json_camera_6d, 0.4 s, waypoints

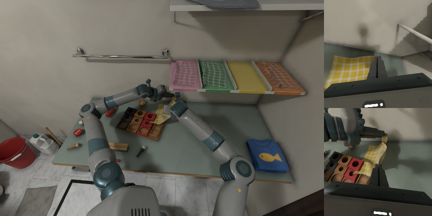R 60 31 958, -8 9 99, 98 19 7, 2. L 74 -90 1085, 73 5 68, 59 -53 -61, 2. Base. Camera 834, -3 -71 -71
{"right": {"position": [0.060, 0.031, 0.958], "rotation": [0.186, -0.977, 0.101, 0.979, 0.193, 0.066], "gripper": 0.002}, "left": {"position": [0.074, -0.090, 1.085], "rotation": [-0.330, -0.848, 0.416, 0.595, -0.529, -0.605], "gripper": 0.002}, "base": [0.000, 0.000, 0.000]}

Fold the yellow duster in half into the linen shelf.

{"right": {"position": [0.052, 0.026, 0.952], "rotation": [0.195, -0.975, 0.104, 0.976, 0.204, 0.076], "gripper": 0.001}, "left": {"position": [0.065, -0.096, 1.078], "rotation": [-0.337, -0.843, 0.419, 0.581, -0.537, -0.612], "gripper": 0.000}, "base": [0.000, 0.000, 0.001]}
